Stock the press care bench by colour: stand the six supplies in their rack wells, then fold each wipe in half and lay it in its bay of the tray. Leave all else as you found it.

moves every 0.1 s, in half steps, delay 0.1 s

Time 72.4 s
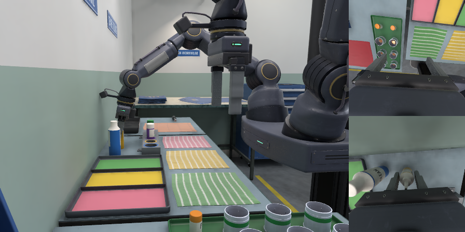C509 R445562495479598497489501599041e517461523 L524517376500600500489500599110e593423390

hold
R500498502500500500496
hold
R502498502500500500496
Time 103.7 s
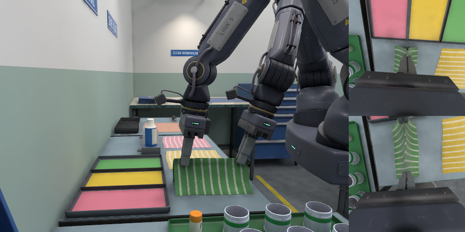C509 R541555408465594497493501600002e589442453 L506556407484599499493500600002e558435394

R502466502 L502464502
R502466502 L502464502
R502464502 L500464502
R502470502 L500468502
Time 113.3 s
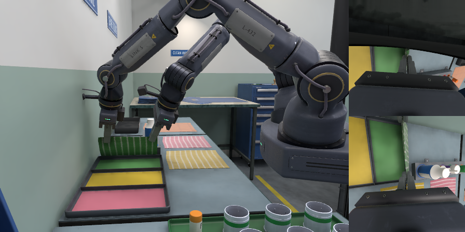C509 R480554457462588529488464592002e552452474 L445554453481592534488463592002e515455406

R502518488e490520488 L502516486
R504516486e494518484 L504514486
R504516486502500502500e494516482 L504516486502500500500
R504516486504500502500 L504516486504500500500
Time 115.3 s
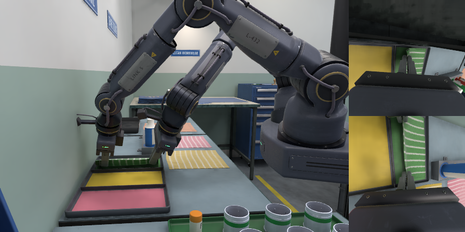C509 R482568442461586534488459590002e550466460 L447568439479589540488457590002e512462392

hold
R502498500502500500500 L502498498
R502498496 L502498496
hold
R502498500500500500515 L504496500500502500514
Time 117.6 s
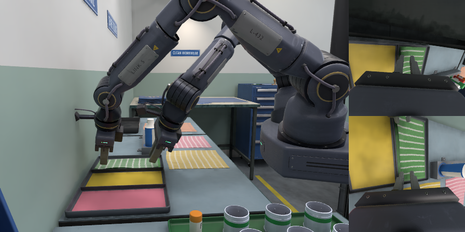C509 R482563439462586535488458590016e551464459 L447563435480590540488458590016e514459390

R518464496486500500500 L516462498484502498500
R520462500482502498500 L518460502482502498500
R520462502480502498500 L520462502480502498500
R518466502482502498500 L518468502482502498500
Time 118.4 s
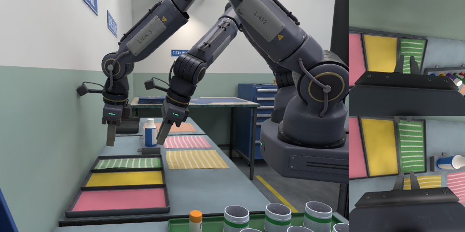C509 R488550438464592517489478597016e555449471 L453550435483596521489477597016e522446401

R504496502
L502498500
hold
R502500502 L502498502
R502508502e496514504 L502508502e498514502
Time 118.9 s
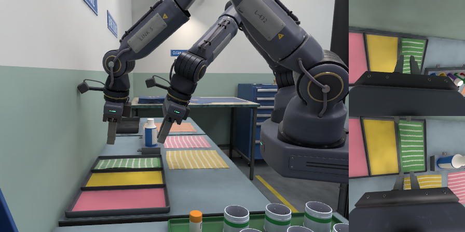C509 R488549438464592515489480597016e556448472 L453549434483597519489479597016e523446402

R502522502e496528504 L502522502e498528500
R502530502e498536502 L502530502e500536500
R502526500e500530500 L502524500e500530500
R502512500e498518500 L502512500e500518500
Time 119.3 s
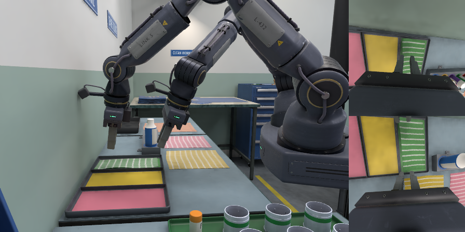C509 R488554438464592515489480597016e555453473 L453554435483597519489479597016e523450402

hold
hold
R504500502 L502498502
hold
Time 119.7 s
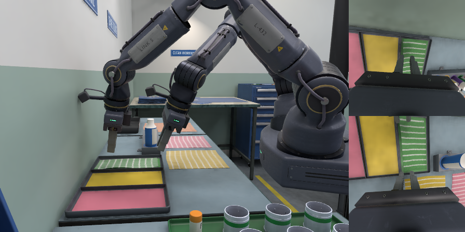C509 R488555438464592515489480597016e555455473 L453555434483597519489479597016e523452402

R504498502500500500510 L504498502498500500510
R508498504498500500500 L510498504
R518498508496500500520 L518500510498500500520
R528500514496502500500 L528500514496502500500
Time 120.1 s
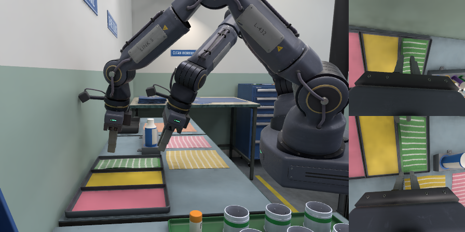C509 R489556438464592515489480597016e556454473 L454556435483597519489479597016e523452403

R538500518494502500523 L540500518494502500517
R548500522492502500500 L550498523492502500500
R556500525492502500500 L556498527490502500500
R560502527490500500500 L560500529490500500500
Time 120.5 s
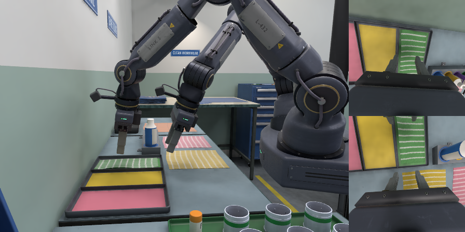C509 R496556442464593511490484598046e559449476 L461556438483597515491483598046e526448406

R562500527490500500500 L562500527490500500500
R562500527490502498500 L562500527490502500500
R560500527492502498500 L560498527490502500500
R560502529492502500500 L562502529490502498500
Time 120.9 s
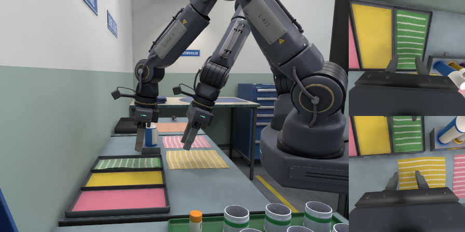C509 R509556447465593505491492599046e566442481 L473556444483598508491490599046e533443414

R558504529492502500500 L560504531492502498500
R556506529492502498500 L558508535492502500500
R554508531494502498500 L554510537494502500500
R554512535496502500500 L554512541496502500500
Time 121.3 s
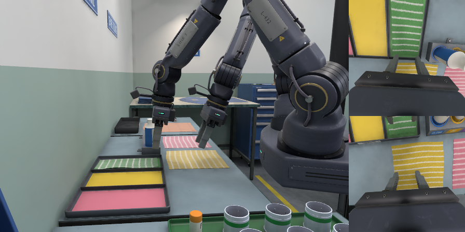C509 R521557453465594500492498600046e573437483 L486557451484599502493497600046e539440422

R552514535496502500500 L554514541496502500500
R542514530498502500500 L546514536
R534514528 L536514532
R526512522500502500500 L526510522
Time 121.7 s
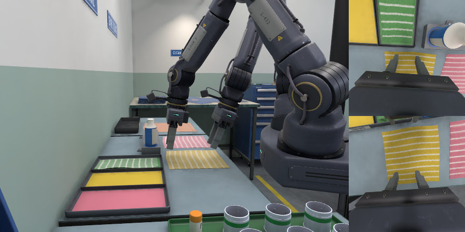C509 R531560460465594497494501600046e580434480 L496560459484599499494500600046e544440431

R520506516 L520508516500502500500
R512502510 L512504510
R506500504
hold
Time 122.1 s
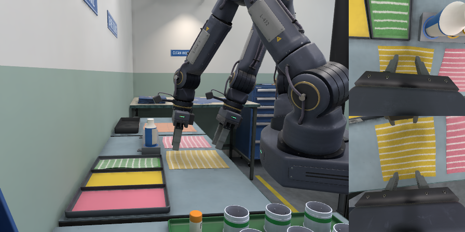C509 R535562464465594497495501600046e583434475 L500562463484599499495500600046e545441435

R502500498
hold
hold
hold
R502502498
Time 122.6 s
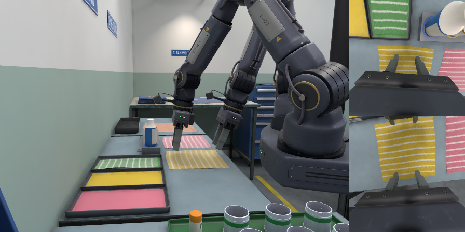C509 R535562464465594498495501600046e583434475 L500562463484599500495500600046e545441435

L500500498
hold
R500498500
hold
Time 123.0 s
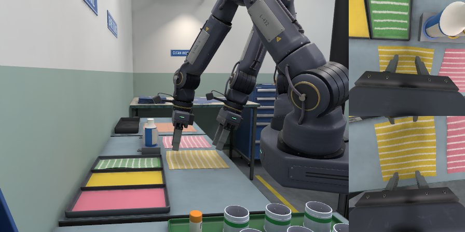C509 R535562464465594498495501600046e583434474 L500562463484599500495500600046e545441434

R502500500 L502500500
R504504500 L502504500
R504512502 L500510498
R504518504 L500516498
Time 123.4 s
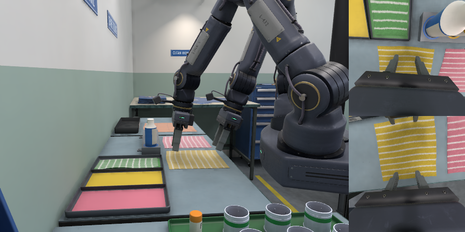C509 R535563464465594497495501600046e583435473 L500563463484599500495500600046e545441435

R504522504 L498522498500500498500
R504526504 L498526500
R502526502e509534430 L500528500
R502520502502500502500e509532442 L502522500
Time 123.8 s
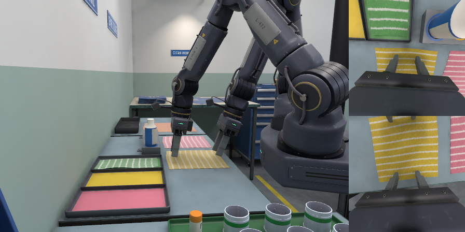C509 R536568465465594498495501600046e584439463 L499569463485599499495500600046e542444437

R502514500e502522462 L502516500
R502510500e498516478 L502510500
R500508500e498512484 L502506498
R500506502e498508492 L502504498
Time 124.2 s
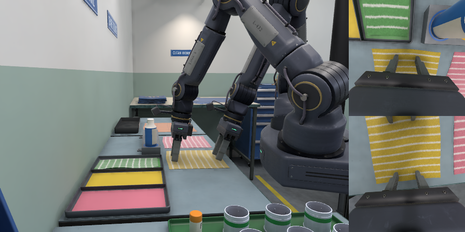C509 R536571465465593498495500600046e585444453 L499572463485599499495500600046e540446439

Re496508494
hold
hold
R500506502500500500494 L502504498500500500495
hold
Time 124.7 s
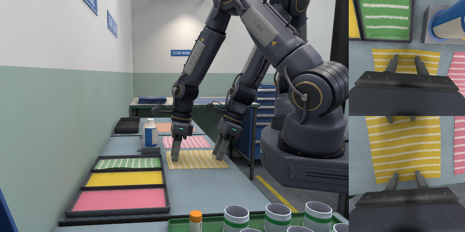C509 R536571465464593498495500600046e585445453 L499572463485599500495500600046e540447439

hold
hold
hold
hold
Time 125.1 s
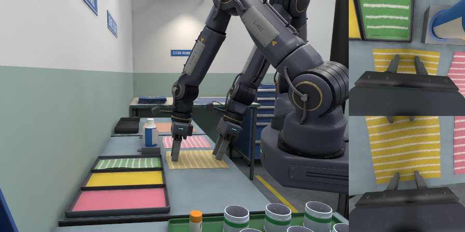C509 R535571465464593498495500600041e585445453 L499572463485599499495500600042e540447439

R502506500500500500494 L502504500500500500494
hold
R502504500500500500494 L502504500500500500494
hold
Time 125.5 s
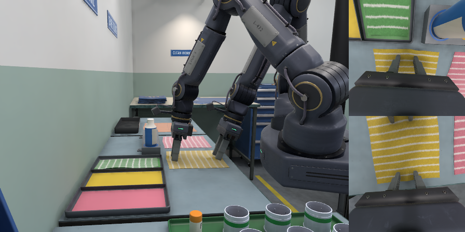C509 R535571465464593498495500600031e585445453 L499572463485599499495500600031e540447439

R500506502502500498493 L502504500500500500494
hold
R502504502500500500494 L502504500500500500494
hold
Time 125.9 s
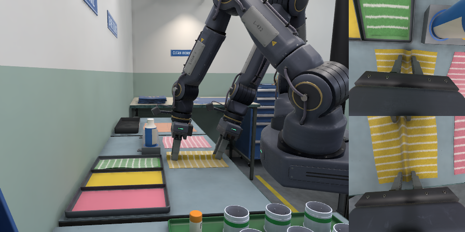C509 R535571465465594498495500600019e584444454 L499572463485599499495500600020e540447439

R502506502500500500494 L502504500500500500494
hold
R502504500500500500495 L502504500500500500495
hold
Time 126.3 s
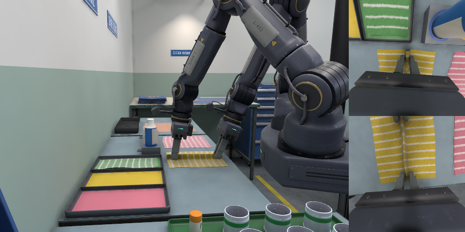C509 R535571465464593498494500600008e585445453 L499572463485599499495500600009e540447439

hold
R502506500500500498495 L502504500500500500495
hold
hold
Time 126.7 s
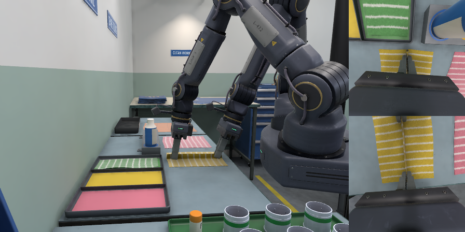C509 R535571465465594498494501600002e585445453 L499572463485599499495500600003e540447439

hold
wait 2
R500500500 L502500500
R500492500 L502494500
R500484500 L502484500
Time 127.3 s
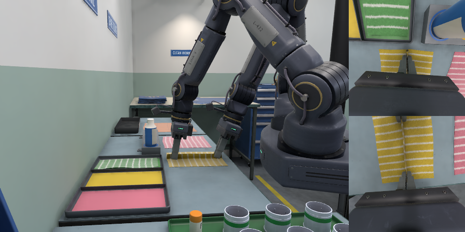C509 R535571465465594498494501600002e584444454 L499572463485599499495500600003e540447439

R502476502 L502474498
R504470502 L502468498
R502466500 L502466498
R500464500 L502464500
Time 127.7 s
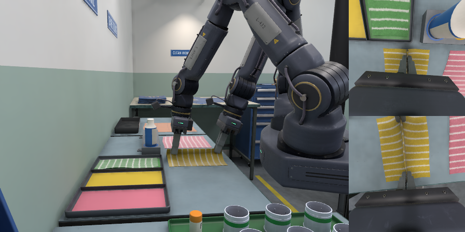C509 R535566465465594498494501600002e584439464 L499566462485599499495500600002e542444436

R500462500 L502464500
R502462500 L502464502
R502462500e503482572 L502464502
R502464500e507486564 L500464500
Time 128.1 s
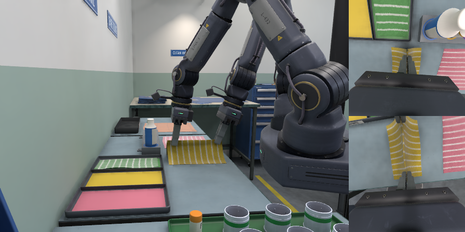C509 R535558465465594498494501600002e584432481 L500559463485599499495500600002e545440432

R502464500e509488554 L500464498
R502466500e514490546 L500464498
R502464498e516492542 L500462500
R502464496e518494540 L500462500
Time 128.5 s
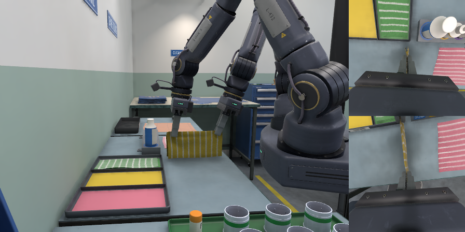C509 R535550465465594498494500600002e586429493 L499551462485599499495500600002e548436428

R500464494e516494534 L498462496
R492464486e510496526 L492464486498498500500
R482468476498500500500 L486470476496498500500
R474482466496500500500 L476480466494498500500
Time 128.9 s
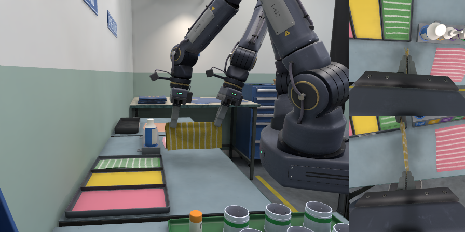C509 R534542463465594497494501600002e589428501 L498543461485599498494501600002e551434424

R468492460494498500500 L470492458494500500500
R464498456492498500500 L466498452494500500500
R466500456 L466500452494498500500
R466500454494500500500 L466500454494498500500
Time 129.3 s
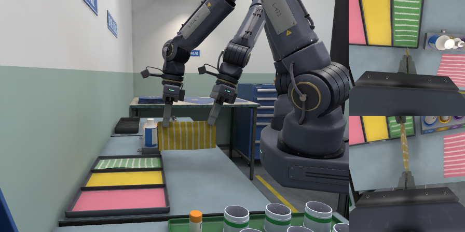C509 R527541454466594493494505600002e585429499 L491542451485599494494505600002e550434420

R468500454492498500500 L466500454494500500500
R466502456492498502500 L466498454494498500500
R466502456492498502500 L464498452492498500500
R466502454494498500500 L466500452492500502500
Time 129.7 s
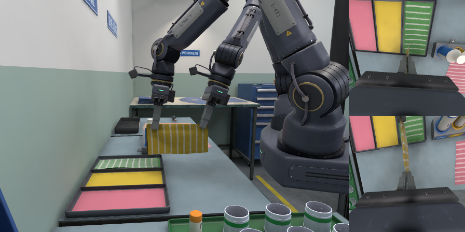C509 R519541444466593488493510599002e578433495 L484542441486598490492509599002e546435418

R466500454494500500500 L468500454494500502500
R466500454494500500500 L468500452494498500500
R464500456492498500500 L466500452494498500500
R464502458492498500500 L466500454492498500500
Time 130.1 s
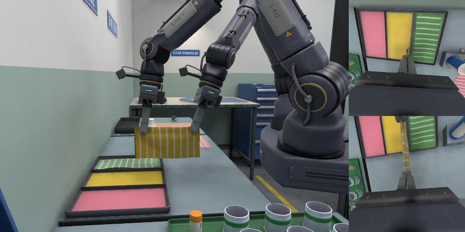C509 R512542434466593484492514599002e571437490 L476542431486598485492514599002e543437416

R466500458494500500500 L466500456492498500500
R466500458494498502500 L468500456494500500500
R466500454492498502500 L466498454494500500500
R466500454492500500500 L464500454494498500500
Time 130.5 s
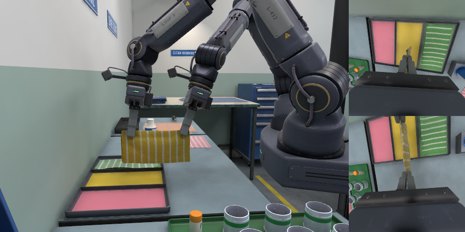C509 R504542425466592480491518598002e565442486 L469542421487597480491519598002e538439415

R466500456494500500500 L464500454494498500500
R466500456494498500500 L466500454494500500500
R468500456492498500500 L466500456492500502500
R468502460492498500500 L466502458492498502500
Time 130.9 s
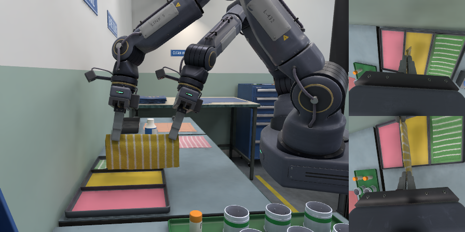C509 R496543415467591475491523597002e559448482 L461543410487596476491523597002e533443413

R470506460492498500500 L468504460492498500500
R472510462490500500500 L472508464492500500500
R474514466490500500500 L476512466490500500500
R482514476492500502500 L480514476492500500500
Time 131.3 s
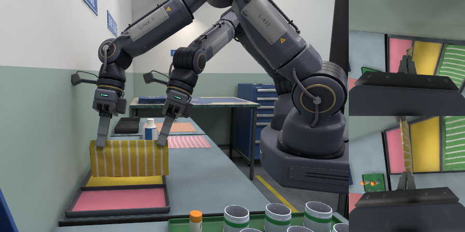C509 R489545406468590469490529595002e553455478 L454545402487595470490529595002e528447413

R488512482492500502500 L486512482492500500500
R492510488494500500500 L492510488494500500500
R494506494496500500500e484518506 L496506492496500500500
R500502496e490512506
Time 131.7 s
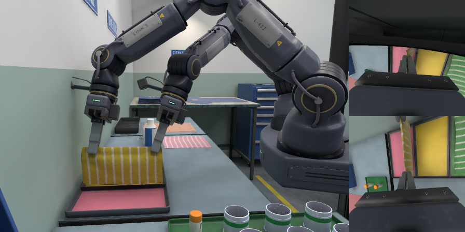C509 R486548402468588465490533594002e550460477 L451547398488593466490533594002e524451414

R502500500498500500500e496504502
Re498502500
L502498500
hold
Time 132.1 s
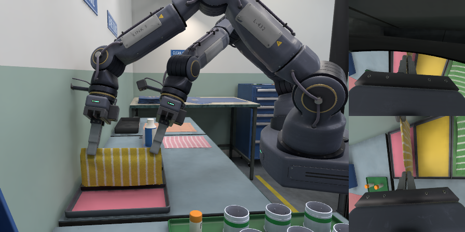C509 R486548402468588465490534593002e549461477 L450548398488593465490534594002e524451414

hold
R504496502
hold
hold
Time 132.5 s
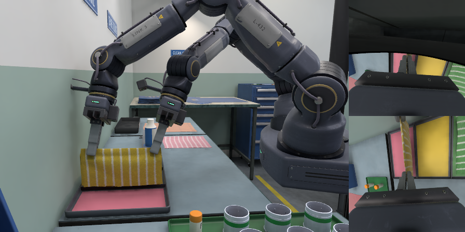C509 R486548402468588465490534593002e549461477 L450548397488593465490534594002e524452414

R502498502
hold
hold
hold
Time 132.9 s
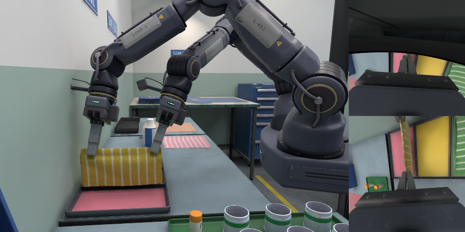C509 R486548402468588465490534594002e549461478 L450548397488593465490534594002e524452414

hold
R502500500 L502500502
R504502500500502500500 L504502502
R504506500 L504504502500502500500
R504510500500502500500 L506506504500504500500
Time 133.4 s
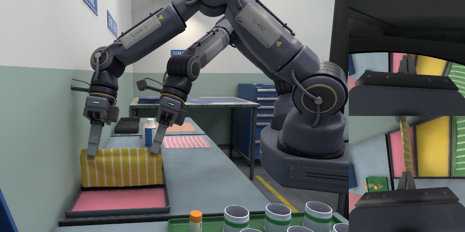C509 R486548402468588465491534594002e549461477 L450548398488593465490534594002e524452414

R504514500498504500500 L506512506498504500500
R504514502498506502500 L504514510498504500500
R502510510 L502510516
R502506518 L502506520498502502500
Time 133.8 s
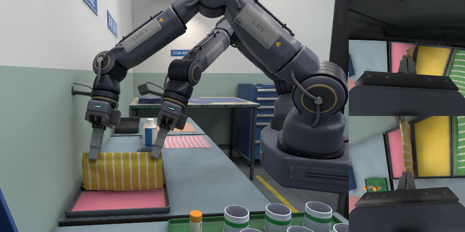C509 R486551402467588465493535594002e549461476 L451551399488593465493534594002e523452415

R500504524498500500500 L500506524
R500504524 L500506524
R500504524498500498500 L500506522498500500500
R502506522 L502506522
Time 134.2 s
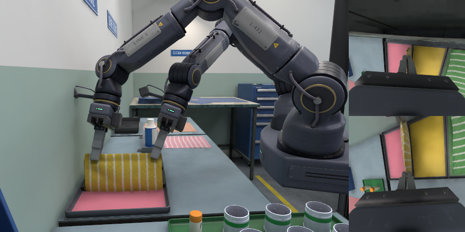C509 R486553406466587465494535593002e549460478 L451553403487592464493535593002e523454418

R502510522496500500500 L502510520498500500500
R500514520 L502512520498500500500
R500514518498500500500 L502516518496500500500
R502516518498500500500 L502516516
